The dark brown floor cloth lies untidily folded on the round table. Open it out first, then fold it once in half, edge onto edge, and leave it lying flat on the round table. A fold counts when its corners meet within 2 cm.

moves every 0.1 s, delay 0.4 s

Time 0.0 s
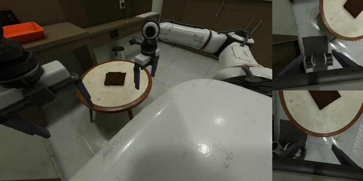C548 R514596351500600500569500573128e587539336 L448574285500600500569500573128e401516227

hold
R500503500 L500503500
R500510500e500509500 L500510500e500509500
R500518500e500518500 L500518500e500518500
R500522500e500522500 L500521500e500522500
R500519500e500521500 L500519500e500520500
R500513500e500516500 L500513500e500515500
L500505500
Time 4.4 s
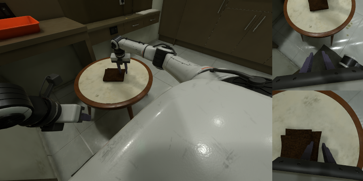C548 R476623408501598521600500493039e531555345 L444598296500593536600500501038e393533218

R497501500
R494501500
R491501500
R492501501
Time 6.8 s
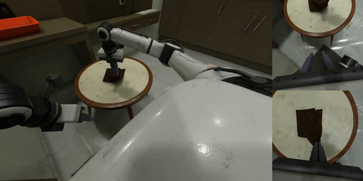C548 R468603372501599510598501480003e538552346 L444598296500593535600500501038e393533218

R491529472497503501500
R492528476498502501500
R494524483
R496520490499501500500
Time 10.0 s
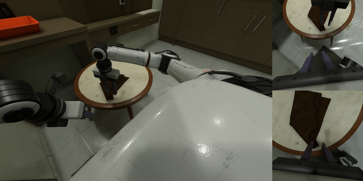C548 R465614349500600501594501467038e538561344 L446599301500593536600500500038e394533220

R519504544500504501500 L516516543503502499500
R518507541501504500500 L516518543
R517507540501504500500 L515518541503502500500
R515507535501504500500 L514516538
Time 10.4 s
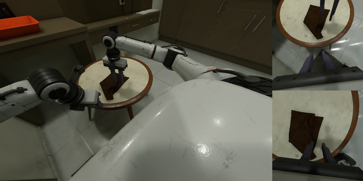C548 R474611368500600499592499461038e543556346 L452604318503593537600498497038e402537233

R512505528501503500500 L510512530502501499500
R508503519501502500500 L507508520
R503501509 L503504509
L501501503
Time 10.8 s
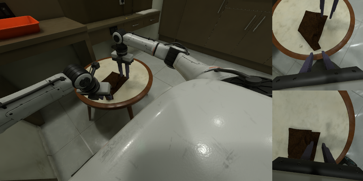C548 R482614386500600499589500455038e545555346 L459612336505592539600497494038e415543245

hold
hold
R501505499 L501503503503496500500
R501510498500501500500 L501507505506492501500e499500499
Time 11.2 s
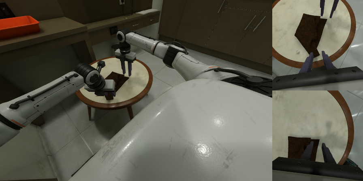C548 R484615392500600500588500453038e543554346 L462615343506592540600497494038e423546250

R500515498500502500500 L502512506507491501500
R499517498500502500500 L501515506507491500500
R500518499 L501517504
R500516500 L501516501502498500500
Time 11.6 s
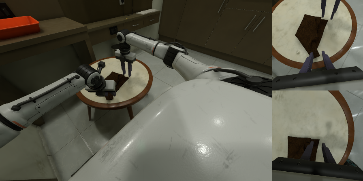C548 R485617392500600500588500453038e544554346 L462616344504590543600497498038e423547250

R500510500 L500510500
R500504500
hold
hold
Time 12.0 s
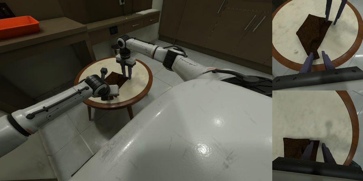C548 R484624392500600500587500451038e544557345 L463622346499587550600497508038e424550250

R499502501500500499462 L498503500499500499462
R498502501 L497503499
R495502502 L493503499
R493502504 L492503499
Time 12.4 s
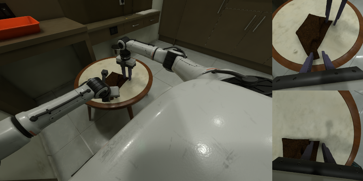C548 R484625392500600500587501451038e543558345 L463623346498586551600498508038e424551250

R493503504 L492503499
R494502504 L491503498
R496502502500500500500 L493503498
hold
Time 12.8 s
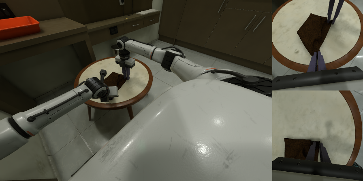C548 R482625393500600500587500451007e542558345 L461623346498586551600497508003e424551249

hold
hold
R497489502502500501500 L496489500500497499500
R494474504504499503500 L493474501501493498500e495485501
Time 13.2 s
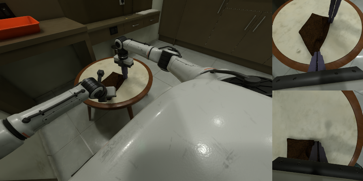C548 R480625394500600500587500451004e538557345 L459623346499586551600496508003e422551248

R493461505506498504500e512485505 L492462503502491497500e493480499
R492457506506498505500 L491458503502490496500e492480497
R488455508507497506500 L488456504502488495500e494480498
R485454510508497506500 L486455505503487494500e494479498
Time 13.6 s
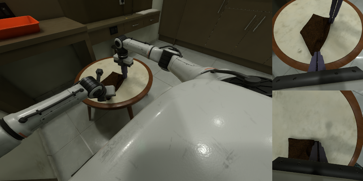C548 R480622394499600502587502451004e538557345 L458620345498586551599495511003e421550247

R482453512510496506500 L483455506504486493500
R480453513511496506500 L481454507505485493500
R479452513511496507500 L481453507505484493500
R479452513511495507500 L480453507505484493500
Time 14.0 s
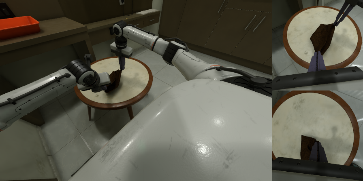C548 R475603397491599513589514456004e542551347 L453602347495584553596488527003e418542247

R479452514512495506500 L480454507505485493500
R479453514512495506500 L480454508505485492500e501479499
R478455515513494506500 L479456508506485492500e501480499
R476458516514494505500 L477459508506485492500e501484498
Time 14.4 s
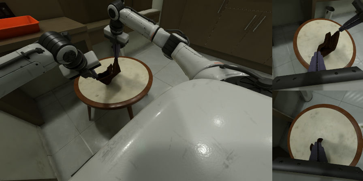C548 R467582403480594527589529464004e541544348 L445581350491581558585476547003e416534245

R473465518514494505500 L474466509506485491500e501488498
R471471519513493505500 L473472510507485491500
R470478520513493504500 L472479511507485491500
R469484521514494503500 L470485511507485490500
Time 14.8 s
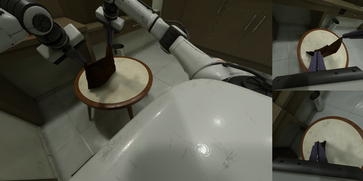C548 R457562409470586542588541478004e537538348 L436562353488578561569462562003e416526245

R469489521514495502500 L470489511507485490500
R472495519512495502500e486497496 L473495510506486490500
R484513513e495506499 L485514506504489491500
R497532506501499500500e506515502 L498533501502493493500
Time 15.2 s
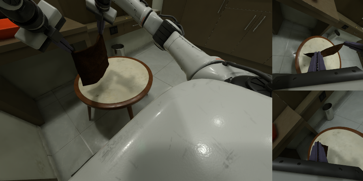C548 R445550418461575554587549496004e530533347 L424550358484574565547448571003e416522244

R507546501496501499500e510520503 L507544498500497495500
R514547497493502498500 L513545496499499495500
R519545494491503497500 L519545494498499495500e495521498
R524544492488503496500 L524544493497500494500e497520497
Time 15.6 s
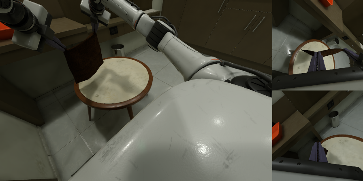C548 R436553424457567560586550507004e523533345 L415553361483572567525437574003e416524245

R530542490486504495500 L531540491496500492500e500520499
R535540490485504493500 L534539489496500492500e501520500
R537538489486504492500 L537537489496500492500e503518501
R536537488486504492500 L537537489496499492500
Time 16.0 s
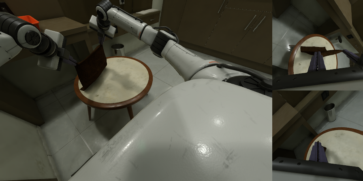C548 R442572423461574554588547498004e528541346 L422572359487574566519437575003e413534243

R537538489487504492500 L537536489496500492500
R537537489487503492500 L536535488496500492500
R537535489487503492500 L536533488496500492500
R536532488487502492500 L536530489496500492500
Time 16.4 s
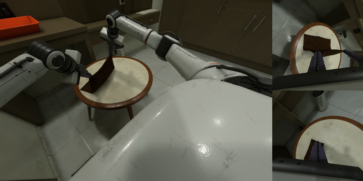C548 R457589418472587539592537484004e534545347 L437589355496579561511439579003e413543243

R535528489488502491500 L535527490496500493500e509514502
R534527490488502491500 L535525490496500493500e509512502
R534526490489501491500 L534524489496501493500
R532526490490500492500 L533524490497501494500
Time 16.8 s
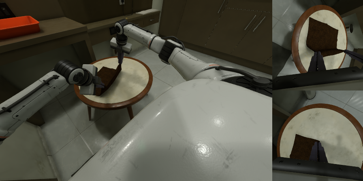C548 R473605413483596522594522474004e538549347 L453604349505582556504443582003e416552244

R526523492493500494500 L526521492498500496500
R518519494496500497500 L518518494499500498500
R509511497 L509510497
hold
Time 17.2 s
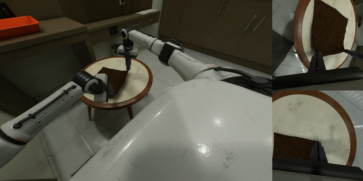C548 R488617408496600505595506470004e538551346 L468615345514585552499448585003e420558245

R500500500500500499500
L499500500
hold
hold
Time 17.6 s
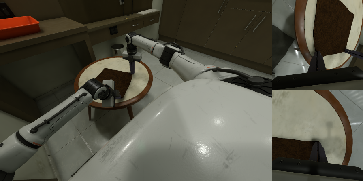C548 R494624406500600500595500470004e539554346 L474621343516585551498449586003e424563245

hold
R500499500500500500534 L500500500500500500535
hold
hold
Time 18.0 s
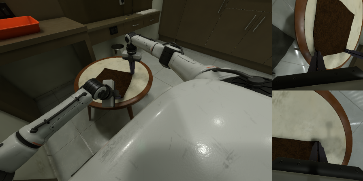C548 R494624406500600500595500470004e539554346 L474621343516585551498449586003e424563245

hold
hold
hold
hold
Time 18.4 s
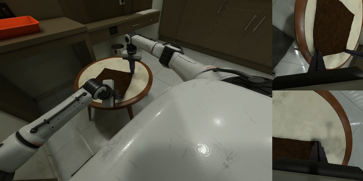C548 R494624406500600500595500470012e539554346 L474621343516585551498449586003e424563245

hold
R503498499 L500498498500501501500
R507492498 L500492494501504502500
R508490497 L500490493502508504500
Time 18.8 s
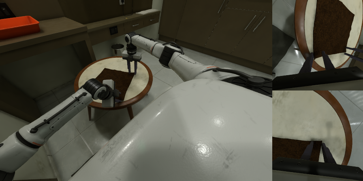C548 R494623406500600500595500470038e539554346 L474621343516585551498449586038e424563245

R505493497 L501493496503512507500
R503497498 L502496499503514509500e497490502
R501497499 L502497501503515509500e498489503
R501497499 L503498501503515509500
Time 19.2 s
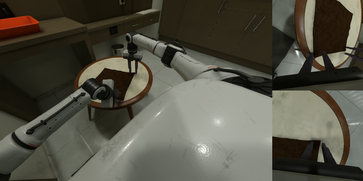C548 R496621406500600500595500470038e541553346 L474619341516585551503448585038e422563244

R501498499 L502499502503515509500
R501499499 L503498502503515509500
R501499499 L502498502503515509500
R501499499 L502499502503516509500
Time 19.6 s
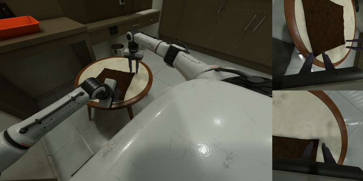C548 R497620405500600500595500470038e544553346 L475617341516584551524446581038e421559245

R501499499 L502499502504515509500
R500499499 L503498502504515509500
R500498499 L502498501503515510500
R501498499 L502499502503515510500e501491503
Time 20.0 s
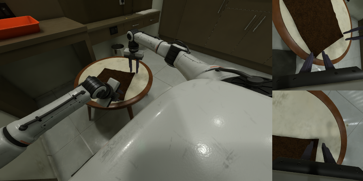C548 R498619405500600500595500470038e545553346 L476617342516584552552448568038e421556246

R501499499 L502499502504515509500
R501499498 L502499502504515509500
L502499502503515509500
R501498499 L503498502503515509500
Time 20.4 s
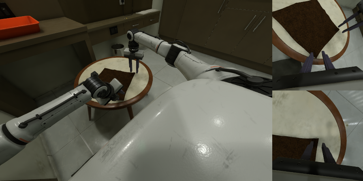C548 R498618404500600500595500470038e546553346 L477616342516583553573454551038e421554246

L503498502504514509500
R501498499 L503498502504514510500
L503498503504515510500
R500498498 L503498503504515510500e502491503
